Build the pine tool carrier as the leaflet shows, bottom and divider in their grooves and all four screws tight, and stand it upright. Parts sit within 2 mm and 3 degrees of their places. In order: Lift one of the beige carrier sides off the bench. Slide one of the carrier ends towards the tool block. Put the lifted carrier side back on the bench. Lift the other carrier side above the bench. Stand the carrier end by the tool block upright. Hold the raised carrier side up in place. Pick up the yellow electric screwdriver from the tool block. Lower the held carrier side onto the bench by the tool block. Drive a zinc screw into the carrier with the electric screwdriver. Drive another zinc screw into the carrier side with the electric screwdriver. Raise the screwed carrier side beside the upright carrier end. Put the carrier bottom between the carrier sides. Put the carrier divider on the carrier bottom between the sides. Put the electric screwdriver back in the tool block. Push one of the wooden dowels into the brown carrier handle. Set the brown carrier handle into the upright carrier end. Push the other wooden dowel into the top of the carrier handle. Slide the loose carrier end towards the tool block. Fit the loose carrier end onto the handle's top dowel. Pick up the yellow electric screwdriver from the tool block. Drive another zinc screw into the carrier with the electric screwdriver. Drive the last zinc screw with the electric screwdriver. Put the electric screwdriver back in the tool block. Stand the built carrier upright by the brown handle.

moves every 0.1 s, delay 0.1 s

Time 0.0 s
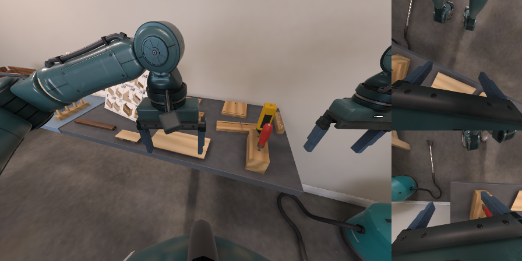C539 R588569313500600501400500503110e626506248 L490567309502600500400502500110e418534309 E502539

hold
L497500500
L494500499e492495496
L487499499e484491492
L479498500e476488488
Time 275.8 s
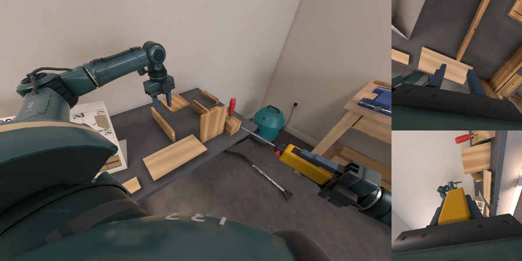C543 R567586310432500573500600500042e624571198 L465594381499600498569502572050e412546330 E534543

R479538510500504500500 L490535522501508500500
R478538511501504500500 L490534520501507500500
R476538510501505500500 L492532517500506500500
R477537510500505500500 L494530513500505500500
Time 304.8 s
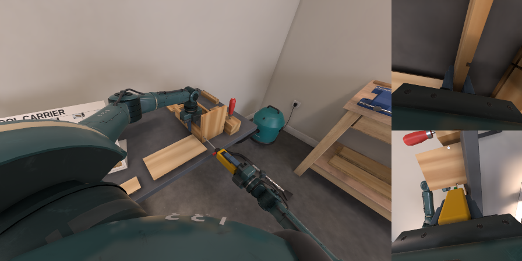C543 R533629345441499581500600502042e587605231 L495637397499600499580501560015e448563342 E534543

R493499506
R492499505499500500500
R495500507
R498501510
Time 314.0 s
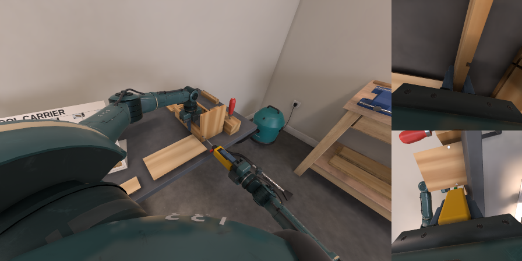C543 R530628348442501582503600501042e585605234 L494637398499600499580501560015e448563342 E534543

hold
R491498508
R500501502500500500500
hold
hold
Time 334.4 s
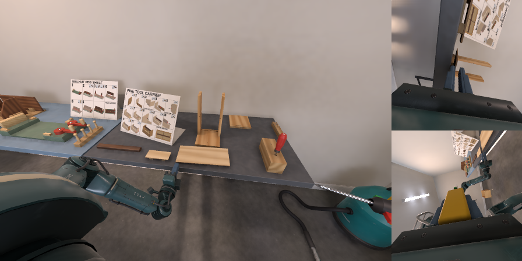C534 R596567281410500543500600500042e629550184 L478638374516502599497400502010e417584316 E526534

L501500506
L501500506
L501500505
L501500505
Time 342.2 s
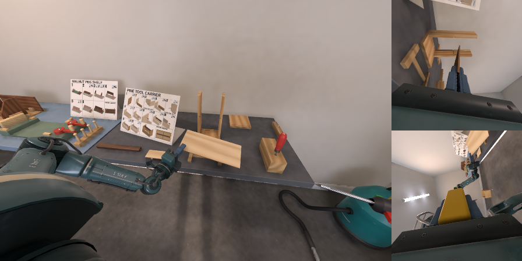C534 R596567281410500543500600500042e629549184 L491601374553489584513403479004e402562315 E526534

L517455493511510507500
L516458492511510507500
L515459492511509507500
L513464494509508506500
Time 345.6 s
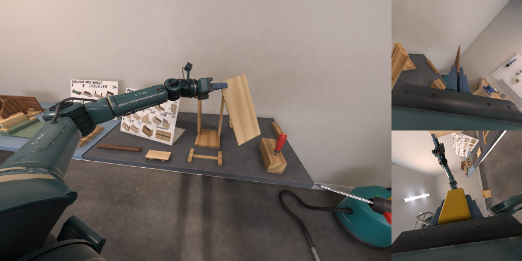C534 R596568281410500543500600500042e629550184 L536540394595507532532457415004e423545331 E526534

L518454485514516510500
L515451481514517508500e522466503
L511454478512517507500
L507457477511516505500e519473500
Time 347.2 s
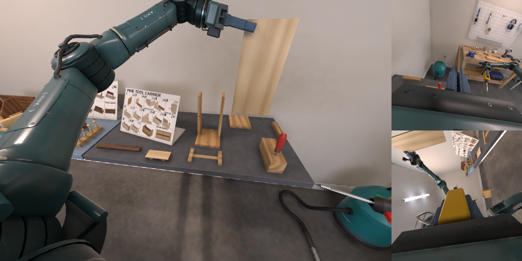C534 R596567281410500543500600500042e629550184 L544497370596524483483497401004e443517331 E526534

B501501500
B505504500
B510509501
B517514501
B523519501
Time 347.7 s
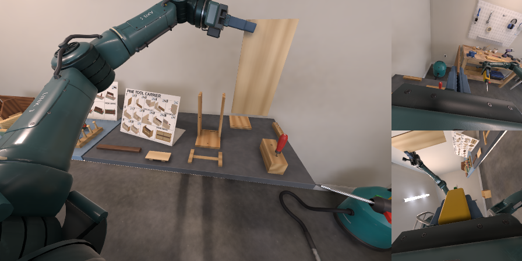C534 R596567281410500543500600500042e629550186 L544497370596524483483498401004e443517332 E526534

B529524502
L500500501 B533528502
B537531502
B540534502
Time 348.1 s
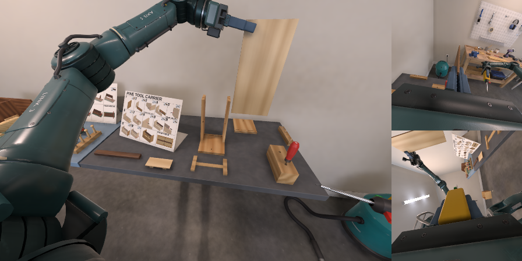C534 R596567281410500543500600500042e628550187 L544497370596524483483497401004e443517333 E526534

B542536503
B544537503
B544537503
B543536502
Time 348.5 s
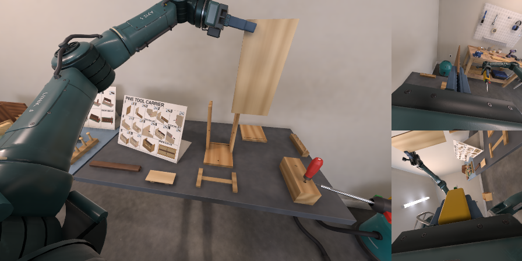C534 R596567281410500543500600500042e629550188 L544497370596524483483497401004e443517334 E526534

B542535502
B540533502
B537531503
B532527502
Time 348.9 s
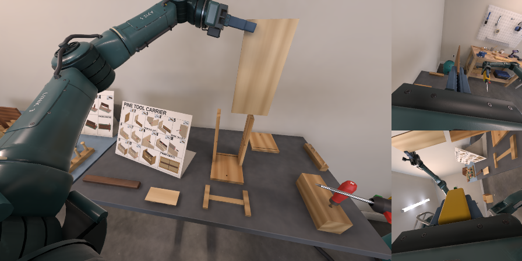C534 R596567281410500543500600500042e629550187 L544497370596524483483497401004e443517333 E526534

B528524502
B522519501
B517514501
B510508501
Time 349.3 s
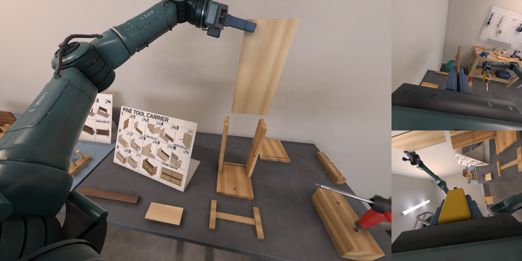C534 R596567281410500543500600499042e629550185 L544498370596524483483497401004e443517331 E526534

B504504500
hold
hold
hold
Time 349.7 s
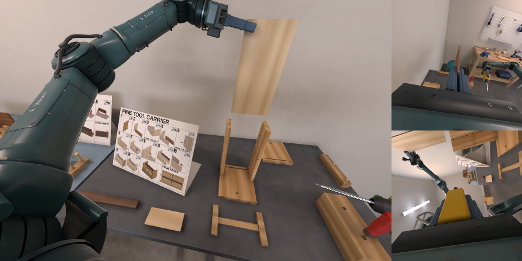C534 R596567281410500543500600500042e629550184 L544497370596524483483497401004e444517331 E526534

hold
hold
hold
hold
E491498
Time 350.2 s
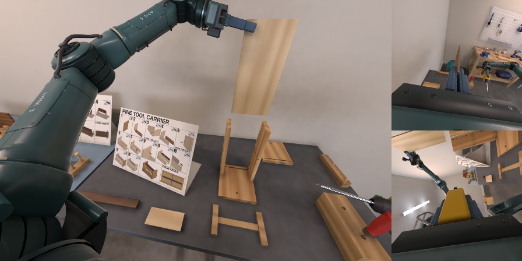C534 R596567281410500543500600500042e629550184 L544497370596524483483497401004e444517331 E526534

E470490
E445482
E433477
E442481
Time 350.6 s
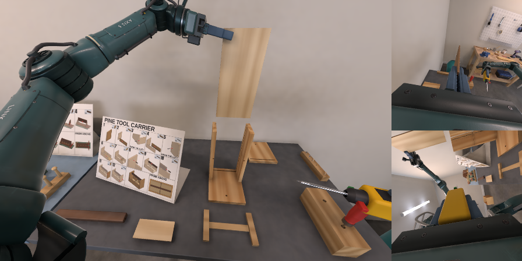C531 R585568297403500526500600500042e635551207 L519499375597524500501497400004e426518319 E516531

hold
hold
hold
hold
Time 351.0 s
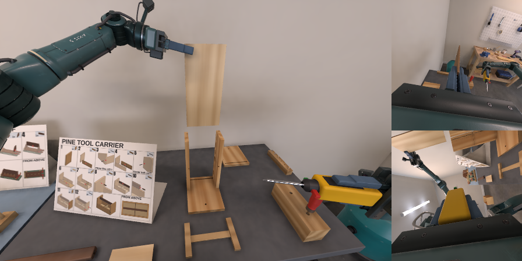C529 R576569306401500514500600500042e637552224 L500499376596524512513497401004e416519308 E509529

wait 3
L500503499
L499506499
L499508499
L499507498
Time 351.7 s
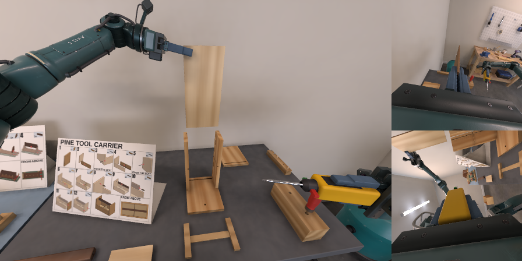C529 R576569306401500514500600500042e637552224 L500501376596524512513497401004e415520308 E509529

L499507498
L500507498
L500507499
L500506499
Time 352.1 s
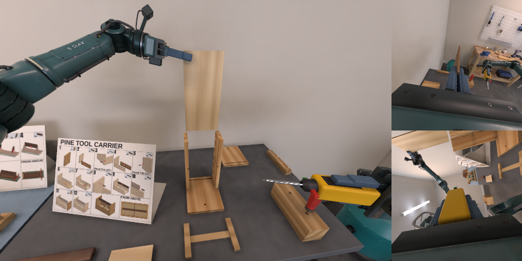C529 R576569306401500514500600500042e637552224 L500505375596524512513497401004e413522308 E509529

L500504499
hold
hold
hold
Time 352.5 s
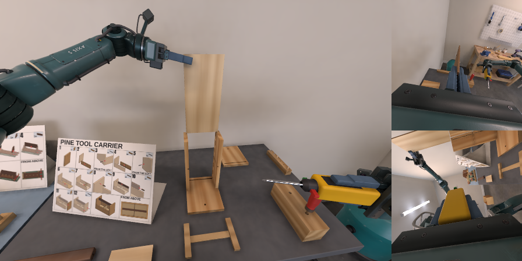C529 R576569306401500514500600500042e637552224 L500506375596524512513497401004e412522308 E509529

L499499500
L498499500
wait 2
L499500499
L499501500
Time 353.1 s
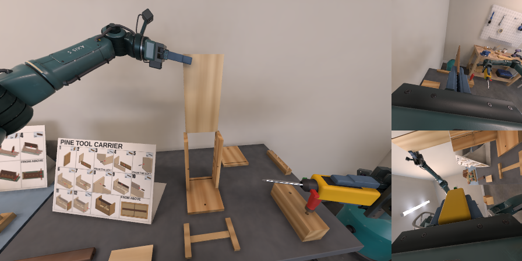C529 R576569306401500514500600500042e637552224 L500506375596524512513497401004e412522308 E509529

L500502500
L501502500
L500502499
L499502499
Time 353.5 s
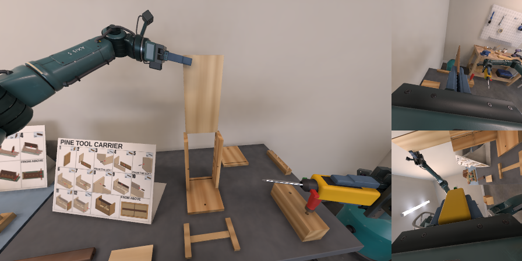C529 R576569306401500514500600500042e637552224 L500507375596524512513497401004e411523308 E509529

L499503500
L500503500
L500504500
L500504499
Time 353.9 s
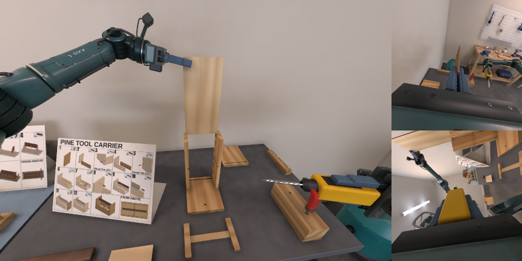C529 R576569306401500514500600500042e637552224 L500508375596524512513497401004e411524308 E509529

L499505499
L499505500
L499506500
L500506499
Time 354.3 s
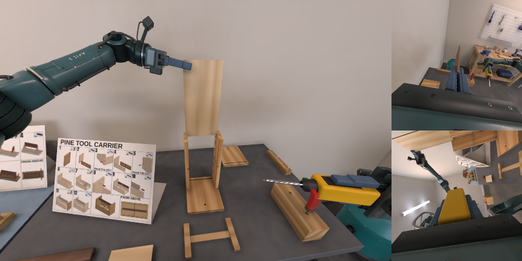C529 R576569306401500514500600500042e637552224 L500511375596524512513497401004e410525308 E509529

L500505499
L500505499
L500504500
hold
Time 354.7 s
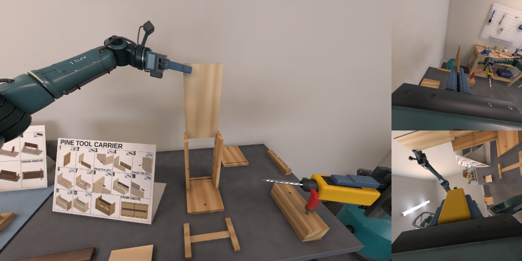C529 R576569306401500514500600500042e637552224 L500513375596524512513497401004e409526308 E509529

hold
hold
L499501499
L499503499
L499505500
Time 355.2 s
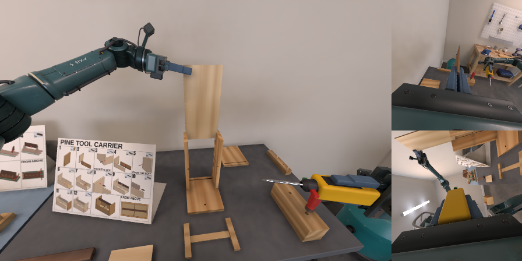C529 R576569306401500514500600500042e637552224 L500514375596524512513497401004e409527307 E509529

L500506500
L500506500
L499505499
L499505499
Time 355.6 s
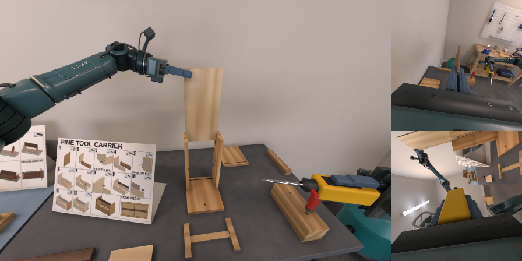C529 R576569306401500514500600500042e637552224 L500517375596524512513497401004e408528307 E509529

L500505500
L500506500
L500506500
L500506499
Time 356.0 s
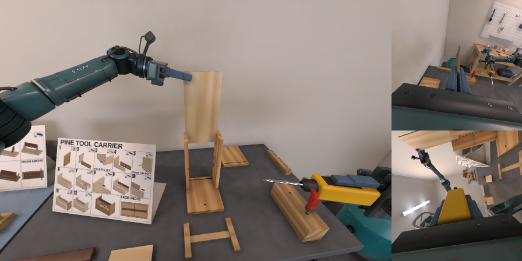C529 R576569306401500514500600500042e637552224 L500519375596524512513497401004e407530307 E509529

L499505499
L499505500
L500505500
L500505499
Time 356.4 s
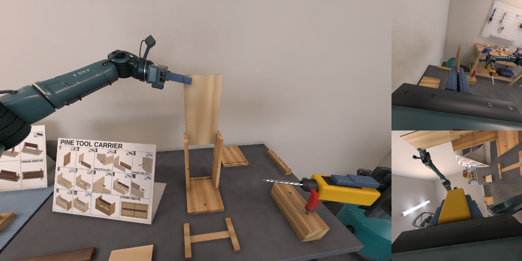C529 R576569306401500514500600500042e637552224 L500522375596524512513497401004e407531307 E509529

L499505499
L499506500
L499506500
L499505500
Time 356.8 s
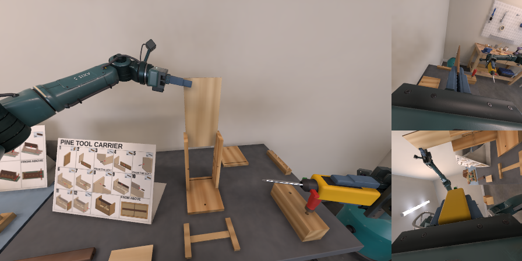C529 R576569306401500514500600500042e637552224 L500524375596524512513497401004e406532307 E509529

L499505499
L500506499
L500506500
L500506500
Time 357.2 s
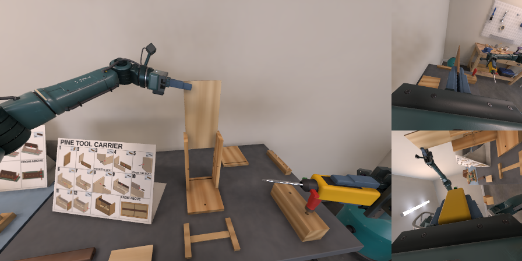C529 R576569306401500514500600500042e637552224 L500526375596523512513497401004e405533307 E509529

L500505500
L499505500
L499505500e499498499
L500506499
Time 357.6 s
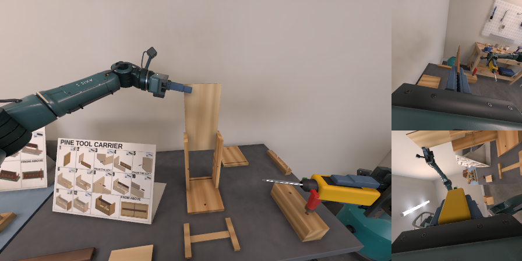C529 R576569306401500514500600500042e637552224 L500529375596524512513497401004e405534307 E509529

L500505499
L500506500
L499506500
L499505500
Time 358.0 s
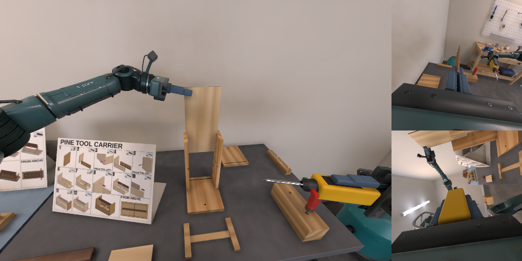C529 R576569306401500514500600500042e637552224 L500532375596524512513497401004e404535307 E509529

L499505500
L500506500
L500506500
L499505500
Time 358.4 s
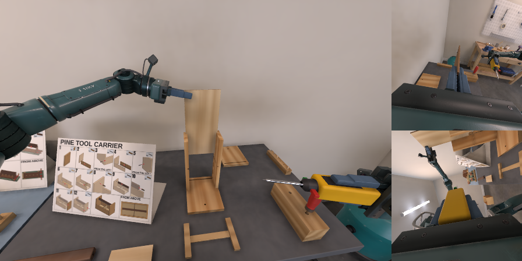C529 R576569306401500514500600500042e637552224 L500534375596524512513497401004e404536307 E509529

L499505499
L500505499
L500506500
L500506500
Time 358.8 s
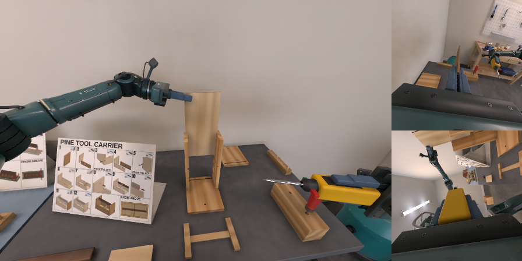C529 R576569306401500514500600500042e637552224 L500536375596524512513497401004e404537307 E509529

L499506500
L499505500
L499505500
L499505500
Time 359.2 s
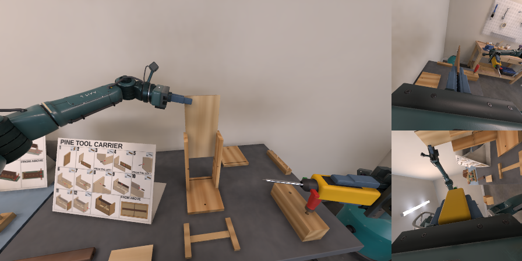C529 R576569306401500514500600500042e637552224 L500539375596524512513497401004e403538307 E509529

L500506500
L500506500
L499505499
L499505499
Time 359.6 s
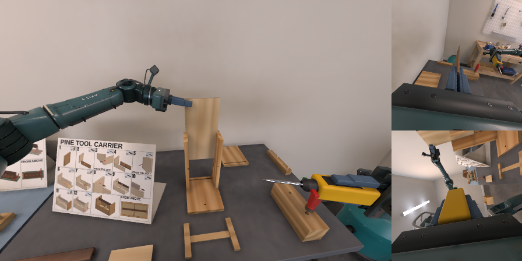C529 R576569306401500514500600500042e637552224 L500541375596524512513497401004e403540307 E509529

L499505499
L499506500
L499506500
L499506500
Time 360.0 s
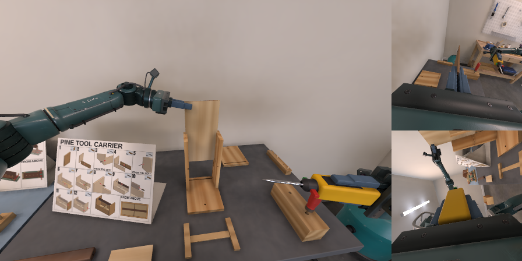C529 R576569306401500514500600500042e637552224 L500544375596524512513497401004e403541307 E509529

L499505500
L499505500
L499505500
L499506499
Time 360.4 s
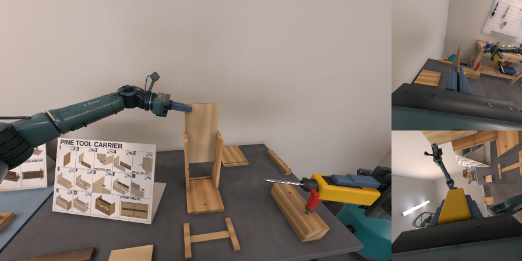C529 R576569306401500514500600500042e637552224 L499546375596524512513497401004e403542307 E509529

L499506499
L499506499
L500505500
L500505500
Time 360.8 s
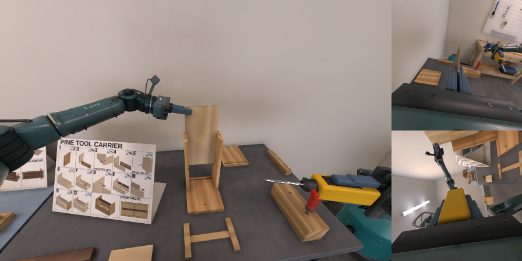C529 R576569306401500514500600500042e637552224 L499549375596523512513497401004e402544307 E509529

L500505499
L499506499
L499506500
L499506500
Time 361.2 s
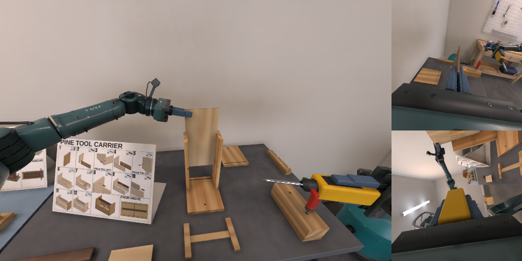C529 R576569306401500514500600500042e637552224 L499552375596523512513497401004e402545307 E509529

L500505500
L500505500
L499505500
L499505500
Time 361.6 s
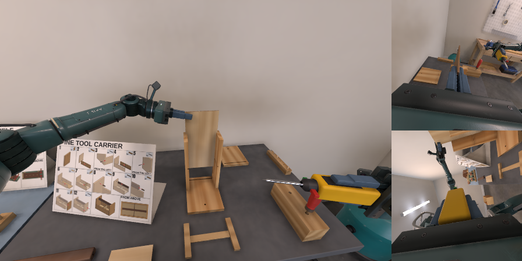C529 R576569306401500514500600500042e637552224 L500554375596524512513497401004e402546307 E509529

L499505500
L500506499
L500506499
L499505500
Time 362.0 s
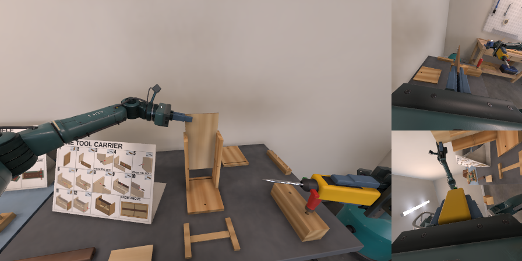C529 R576569306401500514500600500042e637552224 L500556375596524512513498401004e402547306 E509529

L499505500
L500505500
L500506500
L500505500
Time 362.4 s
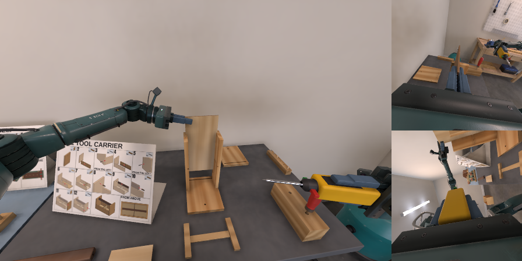C529 R576569306401500514500600500042e637552224 L500559375596524512513497401004e402549307 E509529

L500505500
L499505499
L499506499
L499506500
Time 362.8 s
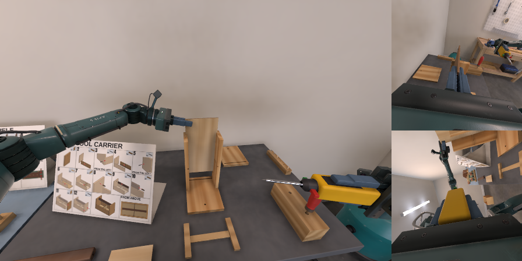C529 R576569306401500514500600500042e637552224 L500561375596524512513497401004e402550306 E509529

L500506500
L500505500
L500505500e500498500
L499505500
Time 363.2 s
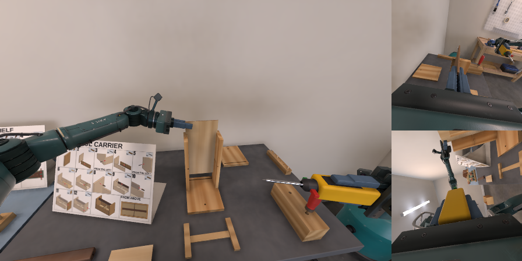C529 R576569306401500514500600500042e637552224 L500564375596524512513497401004e402550307 E509529

L499505499
L500506499
L500506500
L499505500
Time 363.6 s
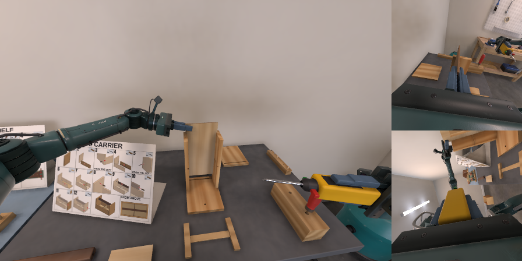C529 R576569306401500514500600500042e637552224 L500566375596524512513498401004e402551306 E509529

L499505500
L499506499
L499506499
hold
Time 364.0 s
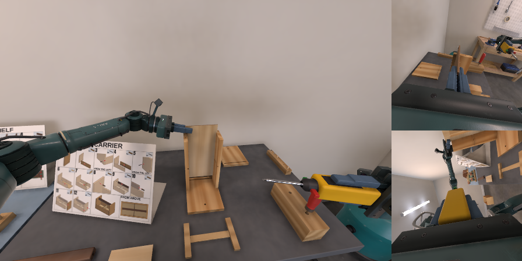C529 R576569306401500514500600500042e637552224 L500569375596524512513497401004e402553306 E509529

L499500500
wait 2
L500501500
L500502500500500500514
L500502500500500500507
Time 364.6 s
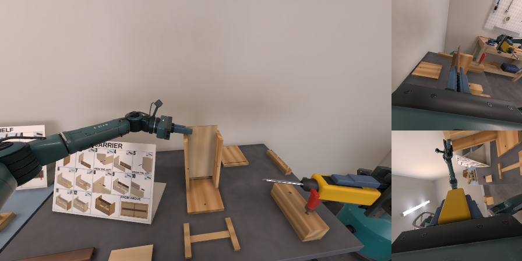C529 R576569306401500514500600500042e637552224 L500569375596524512513497401007e402553306 E509529

hold
hold
hold
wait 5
L500497499
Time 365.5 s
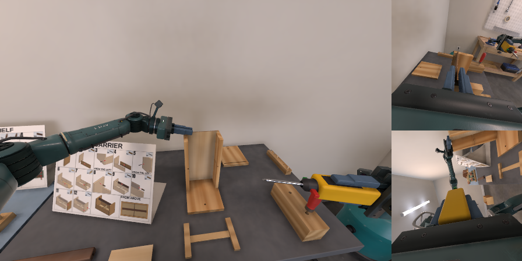C529 R576569306401500514500600500042e637552224 L500570375596524512513497401011e403553306 E509529

L499494498
L499490498
L499487498
L498484497
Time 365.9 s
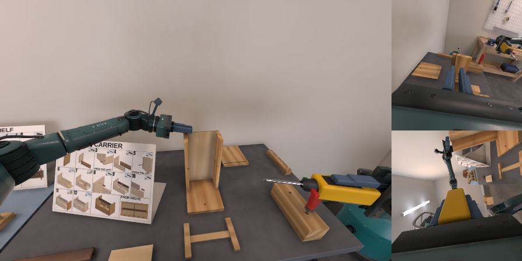C529 R576569306401500514500600500042e637552224 L499566374596524512513497401011e402551306 E509529

L498483496
L499483496
L499485497
L499489498
